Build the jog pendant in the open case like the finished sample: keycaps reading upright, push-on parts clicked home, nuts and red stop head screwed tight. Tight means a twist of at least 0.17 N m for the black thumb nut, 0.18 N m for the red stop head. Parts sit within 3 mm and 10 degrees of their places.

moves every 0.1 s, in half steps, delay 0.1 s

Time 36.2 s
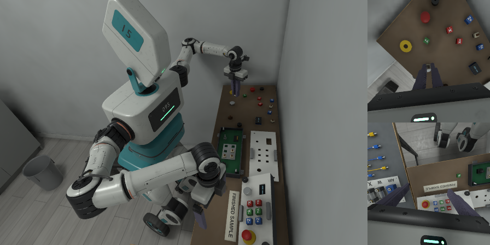C541 R496675340500600500552500585128e424611321 L544699522501600500566499425015e485634570

L461484369499536502500e589508470
L461488369497536501500
L461492369497536501500
L461496367497534501500
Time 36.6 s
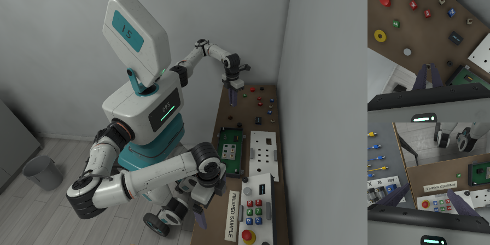C541 R497675340500600500552500585128e424611321 L536695493501600501543500410015e504636564

L461498367499534502500
L461498369499534502500e615506381
L461500369497534501500e597500366
L461504369497536501500e580500359
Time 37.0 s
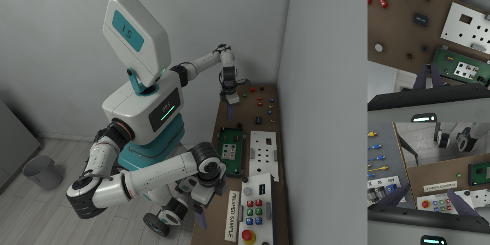C541 R497675340500600500552500585128e424611321 L528694465500600501518501402015e531638542

L461508369497536501500
L462510372497536501500
L466518384497538501500
L473530404498538499500
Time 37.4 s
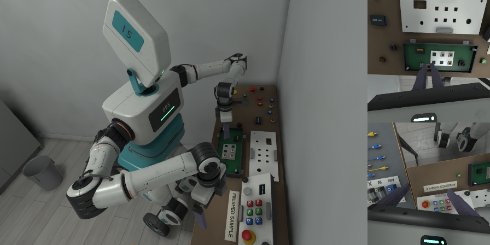C541 R497675340500600500552500585128e424611321 L519696437500600501491501400015e546639509

L485544445498524499500
L496552481
L503536499
hold
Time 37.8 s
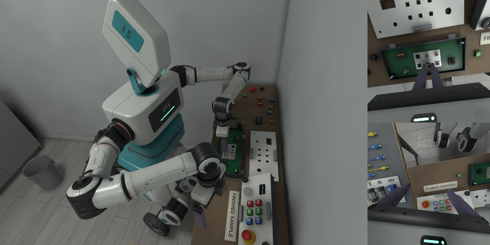C541 R497675340500600500552500585128e424611321 L516705427500600501476501403015e547644494

hold
L502500501
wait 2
L500504500
L500508500
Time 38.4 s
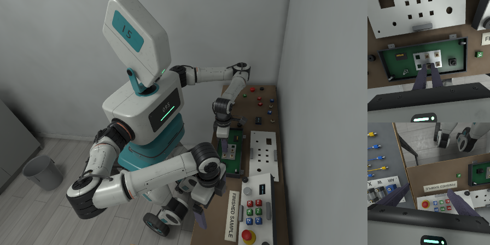C541 R497675340500600500552500585128e424611321 L517706427500600500476500403015e547645495

L500508500
L500508500
L500510500
L500510500
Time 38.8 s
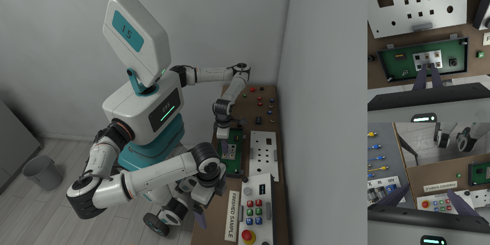C541 R497675340500600500552500585128e424611321 L517707427500600500476500403015e547645495

L500506500
hold
hold
L500502500500500500510
L500502500500500500507
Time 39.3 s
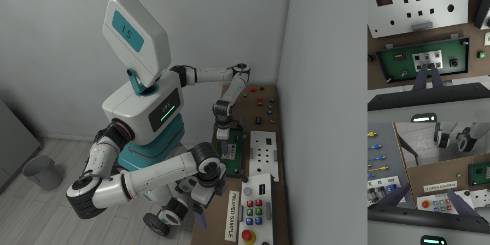C541 R496675340500600500552500585128e424611321 L517709427500600500477500403015e547646495

hold
hold
L500484500
L500454500
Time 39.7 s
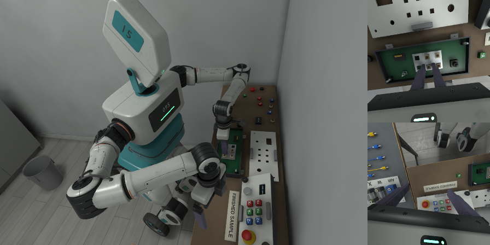C541 R497675340500600500552500585128e424611321 L517709427500600500477500403022e547646495

L524442516500494496500
L564452544502482490500
L595468565502474488506
L609482572502474488500
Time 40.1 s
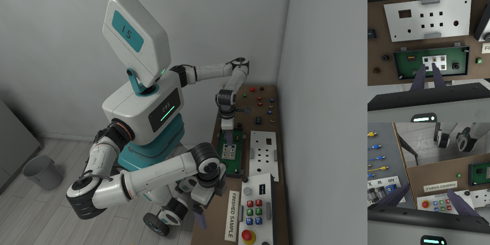C541 R496675340500600500552500585128e424611321 L526698433505600501485501401022e547641501

L612492576502478488500e481486587
L612496576502478488500
L612500576502478488500
L610506575502478488500
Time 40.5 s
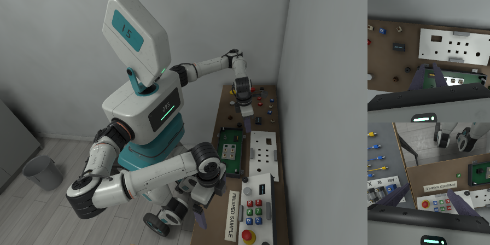C541 R496675340500600500552500585128e424611321 L550696450513599503503503400028e543638520

L611510573501478487500
L609516572499478485500
L599520566499480487500
L582526555501482487500
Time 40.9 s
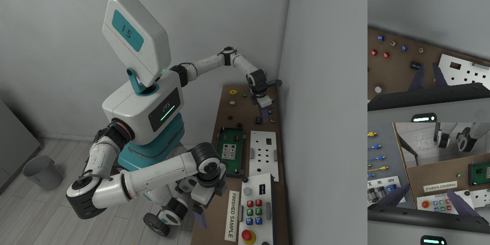C541 R496675340500600500552500585128e424611321 L574699466521598506520502402028e537639532

L560530538500486489500
L534532522499490491500
L516526508500494496500
L507516503
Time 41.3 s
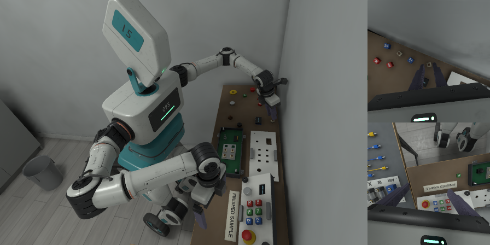C541 R497675340500600500552500585128e424611321 L585705474526596508530500405028e535641536

L504508500
hold
hold
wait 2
L501512498
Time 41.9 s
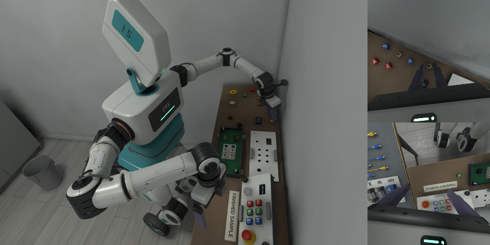C541 R497675340500600500552500585128e424611321 L586707474526596508530500405028e535642536

L501524498500498500500
L499528497
L498522499500500500480
L500512500
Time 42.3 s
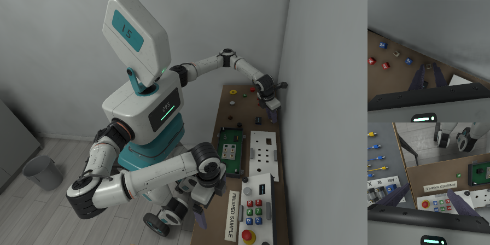C541 R497675340500600500552500585128e424611321 L586711473526596509531500405028e535643535

L502506501
hold
hold
hold
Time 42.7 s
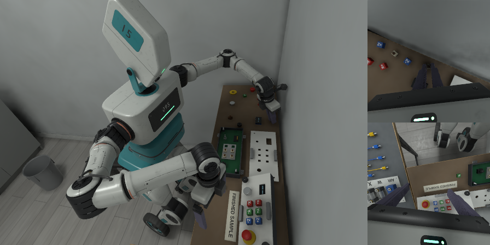C541 R496675340500600500552500585128e424611321 L586712473526596509531500405015e535643535

hold
L498472499
L493442497
L467430479500510500500e502474501
L439438457499520502500
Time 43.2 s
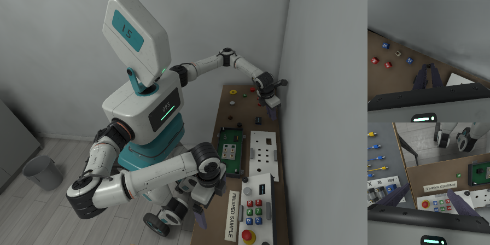C541 R497675340500600500552500585128e424611321 L585704473526596508530500405015e535642535

L417454442499524502500
L405472435501526503500
L401484434501524503500
L400490431499524502500
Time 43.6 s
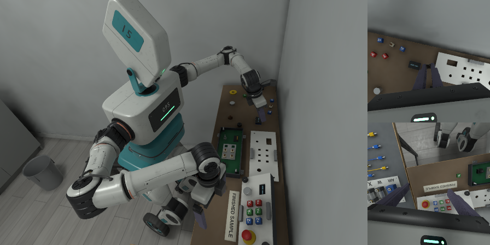C541 R497675340500600500552500585128e424611321 L566695460527596503512500401015e537638533

L400496431499524502500
L400500431499524502500
L399504433500524500500e527496425
L403510435500524500500e522496414
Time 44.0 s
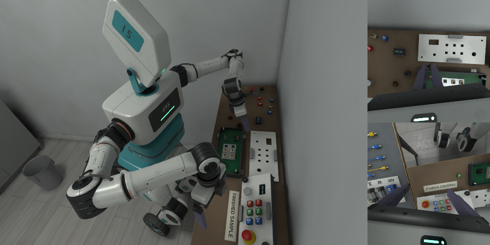C541 R497675340500600500552500585128e424611321 L544694445527596498494500400015e543638521

L415520441499524502500
L433530452499522502500
L461546474500514500500
L487552490
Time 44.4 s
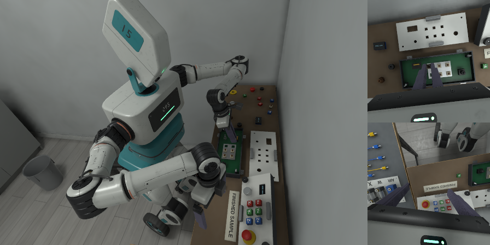C541 R497675340500600500552500585128e424611321 L528700433527596494477501403015e547639503

L498534499
L502510501
R500500500
hold
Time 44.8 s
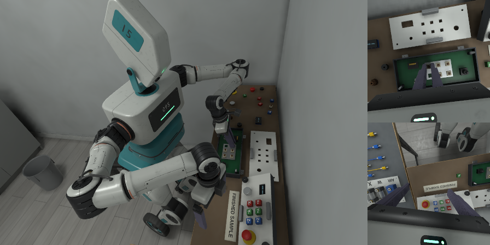C541 R497675340500600500552500585128e424611321 L527706433527596494476501403015e547643502

L500500500
L500504500
L500508500
L500508500
L500508500
L500510500
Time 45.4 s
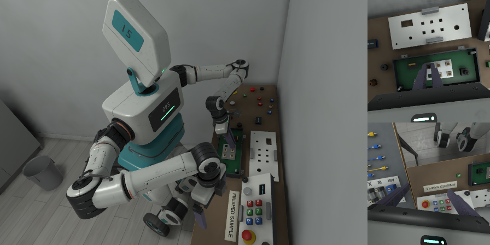C541 R497675340500600500552500585128e424611321 L527707433527596494476501403015e546644502

L500512500
hold
hold
L500502500499500502510
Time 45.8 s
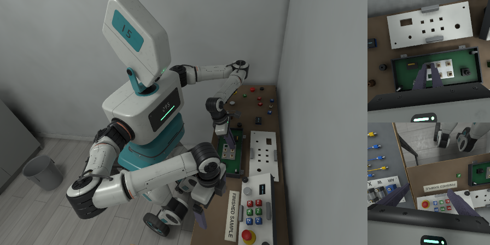C541 R497675340500600500552500585128e424611321 L527708433527596494476501403015e546645502

L500502500499500502507
hold
hold
L500498500
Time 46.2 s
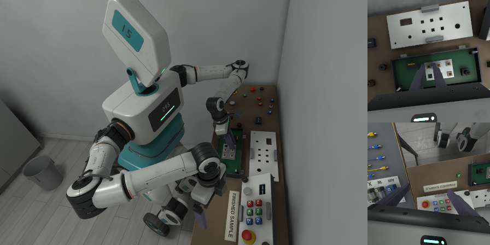C541 R497675340500600500552500585128e424611321 L527708433526596494476500403024e546645502

L502472501
L505444504498494499500
L521446523487462501500
L544464547475430503506
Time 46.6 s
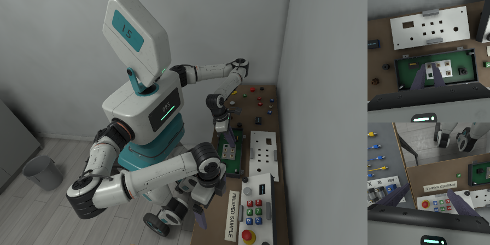C541 R497675340500600500552500585128e424611321 L527702433527596494478500402022e547642503

L564478568470414506500
L574486580470410506500
L580492587469410507500
L585494591467412507500
